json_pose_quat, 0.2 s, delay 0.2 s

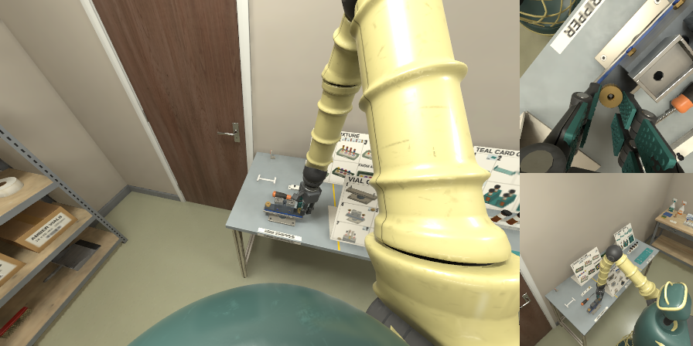R 539 -334 85, 0 0 -100, 100 -1 0, 26. Camera 130 -21 749, 71 -18 -68, -24 -97 0
{"arm": {"position": [0.539, -0.334, 0.085], "rotation": [0.001, 0.710, 0.704, 0.001], "gripper": 0.026}}

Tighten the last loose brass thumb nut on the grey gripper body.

{"arm": {"position": [0.530, -0.331, 0.084], "rotation": [0.001, 0.892, 0.452, 0.001], "gripper": 0.000}}
